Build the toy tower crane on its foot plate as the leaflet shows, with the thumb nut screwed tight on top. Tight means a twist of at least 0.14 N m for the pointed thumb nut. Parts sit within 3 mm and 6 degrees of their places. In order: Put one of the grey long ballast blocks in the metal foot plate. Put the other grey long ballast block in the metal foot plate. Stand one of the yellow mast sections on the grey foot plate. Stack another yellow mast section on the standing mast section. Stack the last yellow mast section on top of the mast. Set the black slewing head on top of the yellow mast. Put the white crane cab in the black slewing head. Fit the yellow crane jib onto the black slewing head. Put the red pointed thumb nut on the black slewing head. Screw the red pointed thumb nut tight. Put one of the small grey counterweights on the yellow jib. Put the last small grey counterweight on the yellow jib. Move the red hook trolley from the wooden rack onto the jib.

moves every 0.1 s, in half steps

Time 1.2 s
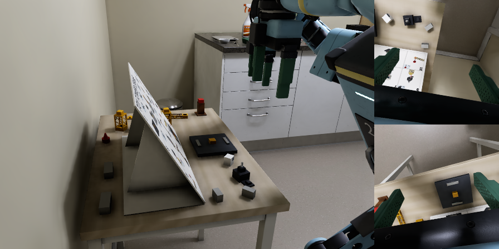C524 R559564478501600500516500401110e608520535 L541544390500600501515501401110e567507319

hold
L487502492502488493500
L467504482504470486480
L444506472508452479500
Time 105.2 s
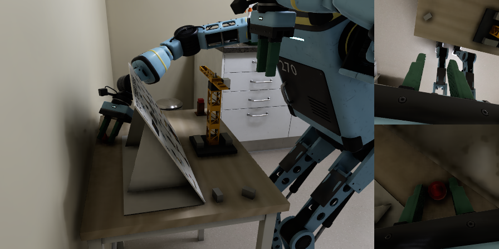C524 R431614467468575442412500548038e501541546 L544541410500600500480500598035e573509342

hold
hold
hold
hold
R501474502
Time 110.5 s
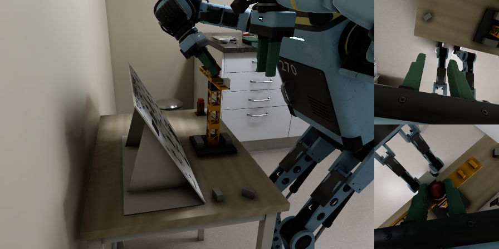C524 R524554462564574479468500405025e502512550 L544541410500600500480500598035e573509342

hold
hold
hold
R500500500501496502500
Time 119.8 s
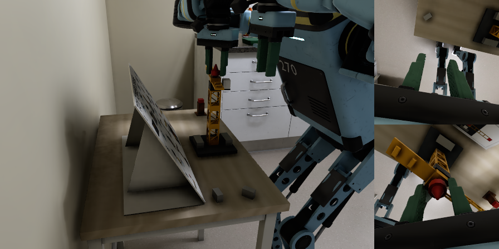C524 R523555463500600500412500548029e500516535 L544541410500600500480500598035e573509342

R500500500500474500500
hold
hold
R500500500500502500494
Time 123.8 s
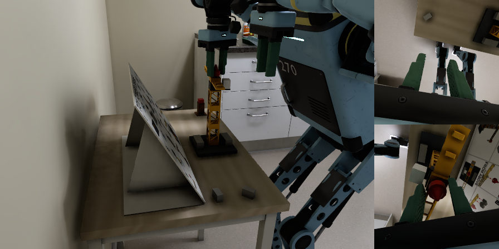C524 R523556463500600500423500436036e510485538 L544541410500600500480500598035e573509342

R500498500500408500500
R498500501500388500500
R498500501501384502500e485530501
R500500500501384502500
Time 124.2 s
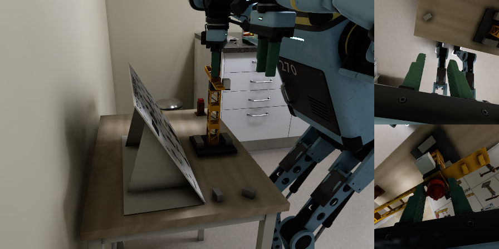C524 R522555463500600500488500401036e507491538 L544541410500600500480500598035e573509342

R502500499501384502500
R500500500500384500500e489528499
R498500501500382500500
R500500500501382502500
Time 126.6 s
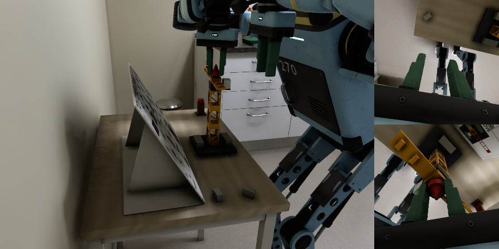C524 R522555463500600500407500537025e500517535 L544541410500600500480500598035e573509342

hold
R500500500500548500500e505460509
R500500500500598500500
R500500500500618500500e505466509
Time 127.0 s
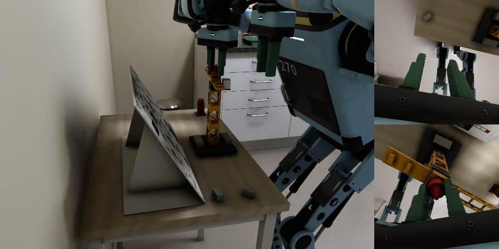C524 R522555463500600500425500567025e500512536 L544541410500600500480500598035e573509342

R500500500499616498500
R500500500499616498500e504480507
R500500500500618500500
R502500499500618500500e506474504
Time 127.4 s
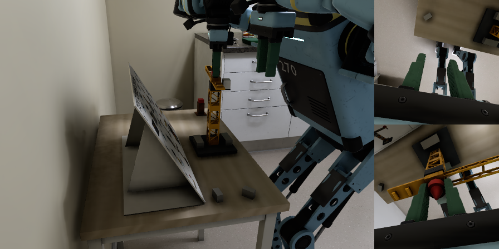C524 R522556463500600500514500599025e501507537 L544541410500600500480500598035e573509342

R502500499500616500500
R500500500499612498500
R500500500499608498500
R500500500499610498500
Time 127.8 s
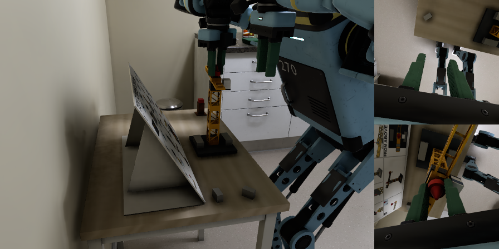C524 R522556463500600500582500557025e502503538 L544541410500600500480500598035e573509342

R500500500499616498500
R500500500500618500500
R499500498500616500500e509472501
R501500497499616498500
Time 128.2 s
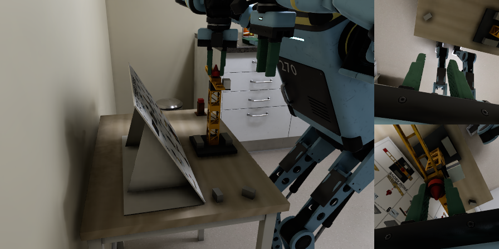C524 R522556463499600500596501473025e504499538 L544541410500600500480500598035e573509342

R500500500499618498500e511468503
R500500500499616498500
R500500500497618499500
R500500500498618501500e513470502
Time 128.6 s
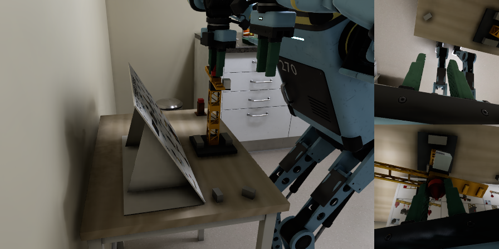C524 R522556463499600500541500409025e506493538 L544541410500600500480500598035e573509342

R500500500499618498500
R502500499499618498500e518466496
R502500499499618498500
R500500500500616500500e520464496
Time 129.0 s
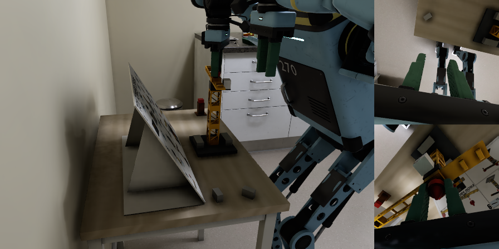C524 R523556463500600501457501410025e510485537 L544541410500600500480500598035e573509342

R500500500500612500500
R500500500500578500500
R500500500498534501500
hold
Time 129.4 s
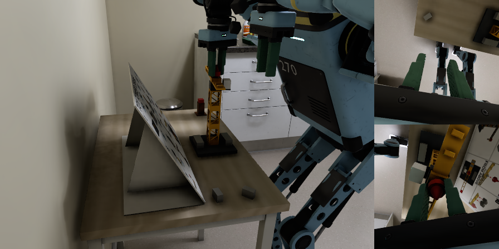C524 R522556463499600501421500439025e512481537 L544541410500600500480500598035e573509342

hold
R499500498500498500511
hold
R500500500
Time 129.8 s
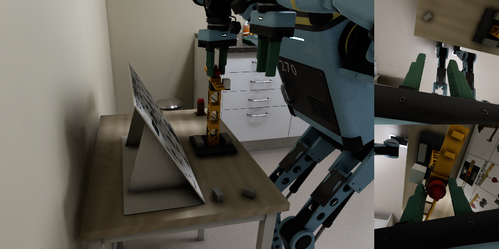C524 R522556463499600501421500438036e512481537 L544541410500600500480500598035e573509342

hold
R500500500500498500500
R500500500499462498500e494510502
R500498500499414498500
R500498500500388500500
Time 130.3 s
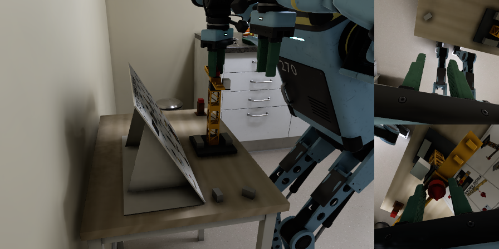C524 R522555463500600500453500412036e511483537 L544541410500600500480500598035e573509342

R500500500500386500500e482534502
R500500500500384500500
R500500500498384501500e486530502
R498502501499382503500
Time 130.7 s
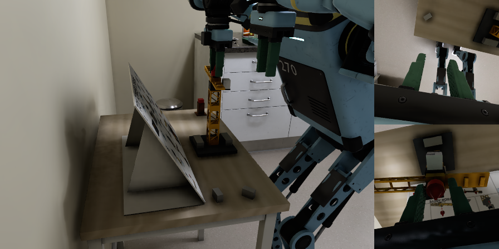C524 R522555463501600500537499407036e507491538 L544541410500600500480500598035e573509342

R500500500501382502500
R500500500501382502500e489528497
R500500500500384500500
R500502500500384500500
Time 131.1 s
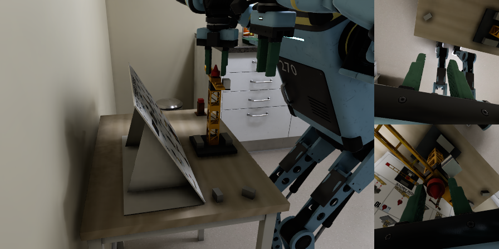C524 R522555463500600500591500459036e504497538 L544541410500600500480500598035e573509342

R500502500500384500500e491528497
R500500500499384503500
R500500500499382503500e495518497
R500502500501382502500
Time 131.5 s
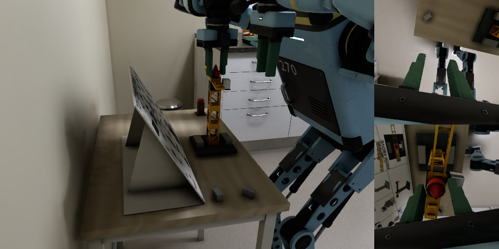C524 R522556463500600500585500553036e502503538 L544541410500600500480500598035e573509342

R500500500501384502500
R500500500500384500500
R500500500500382500500e495520497
R500500500500384500500
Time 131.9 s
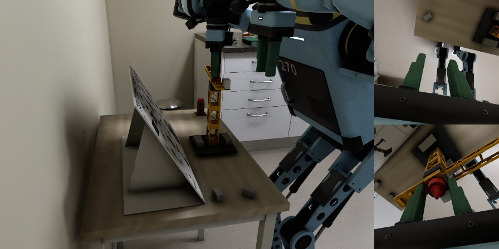C524 R522555463501600500514500599036e501509537 L544541410500600500480500598035e573509342

R500500500499384503500
R500502500498382501500e497520497
R500500500500382500500
R500500500501384502500
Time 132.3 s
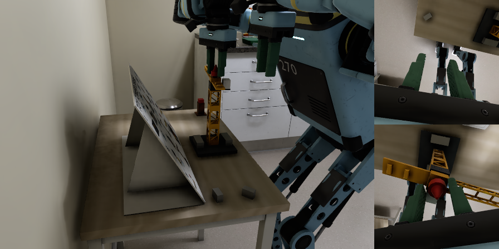C524 R522555463501600500433500574036e500513536 L544541410500600500480500598035e573509342

R500500500499388503485
R500500500498424501500e499508498
R501500502500468500500
hold
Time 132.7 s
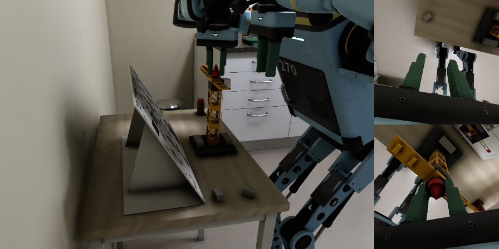C524 R523555463500600500407500537026e500515535 L544541410500600500480500598035e573509342

hold
hold
R500500500500548500500
R500500500499596498500
R500500500499614498500e503482503
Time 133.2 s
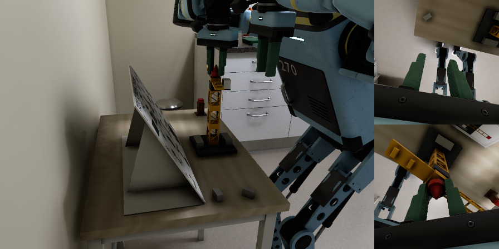C524 R522555463500600500426500567026e500514536 L544541410500600500480500598035e573509342

R500500500502616499500
R500500500502616499500e503476503
R502500499499618498500
R500500500499618498500e504478507
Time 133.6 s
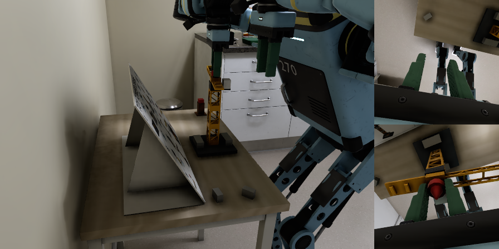C524 R522555463500600500503500600026e501510537 L544541410500600500480500598035e573509342

R500500500499618498500
R499500498502618499500e504478501
R502500499502616499500
R502500499499616498500e508472504
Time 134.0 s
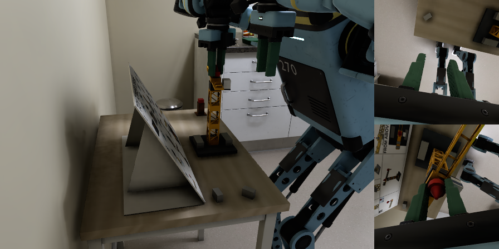C524 R522556463500600501579500562026e502505537 L544541410500600500480500598035e573509342

R500500500499618498500
R500500500499616498500
R500500500500616500500e508476499
R500500500500618500500e511468501
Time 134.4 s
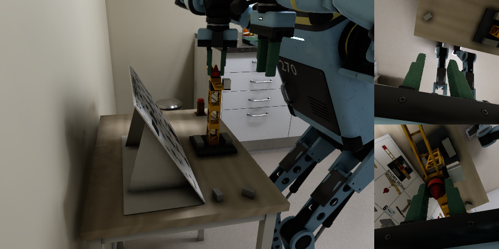C524 R522556463500600500598500479026e503499538 L544541410500600500480500598035e573509342

R502500499499616498500
R502500499499616498500e511472501
R500500500499618498500
R500500500499616498500e513470502
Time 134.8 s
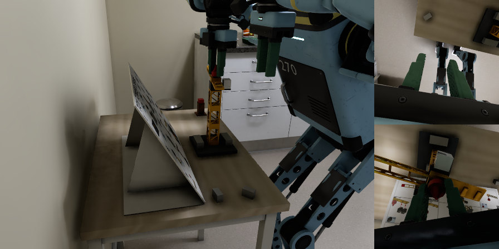C524 R522556463500600501547501412026e506493538 L544541410500600500480500598035e573509342

R500500500499618498500
R499500498499618498500e516466499
R499500498499618498500
R500500500500616500500
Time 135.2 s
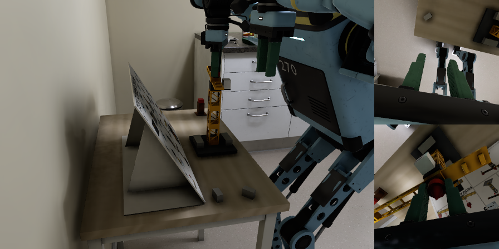C524 R522556463501600500463501407026e509486537 L544541410500600500480500598035e573509342

R502500499500608500500e520466496
R502500499500570500500
R500500500
hold
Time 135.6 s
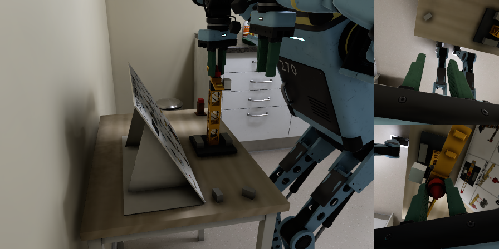C524 R523556463500600501421500438026e512481537 L544541410500600500480500598035e573509342

hold
hold
R500500500500500500510
hold
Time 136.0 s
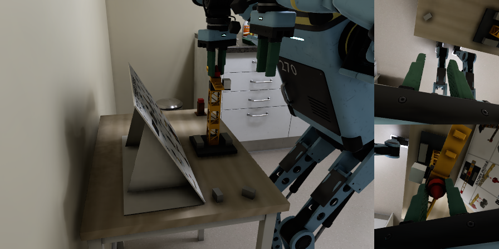C524 R522556463500600501421501438034e512481537 L544541410500600500480500598035e573509342

hold
hold
R500500500500492500500
R500500500498452501500
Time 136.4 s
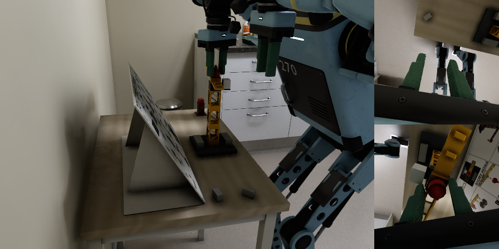C524 R522556463500600501422501438036e512482537 L544541410500600500480500598035e573509342

R500498500498408501500e484528508
R500500500498388501500
R500500500501384502500
R500500500501384502500e485530501
